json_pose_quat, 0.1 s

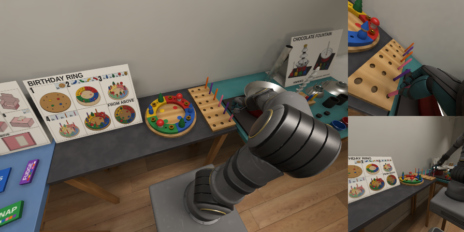R 344 -291 92, 0 0 -100, 96 -27 0, 1, tips 13 35 105, 17 46 104, 4 50 105. Base. Camera 11 134 617, 60 -20 -78, -32 -95 0
{"arm": {"position": [0.344, -0.291, 0.092], "rotation": [0.002, 0.795, 0.606, -0.001], "gripper": 0.001, "thumb": [0.013, 0.035, 0.105], "index": [0.017, 0.046, 0.104], "middle": [0.004, 0.050, 0.105]}, "base": [0.000, 0.000, 0.000]}

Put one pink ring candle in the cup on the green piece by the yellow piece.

{"arm": {"position": [0.344, -0.291, 0.105], "gripper": 0.000, "thumb": [0.014, 0.041, 0.102], "index": [0.018, 0.044, 0.104], "middle": [0.004, 0.046, 0.104]}}
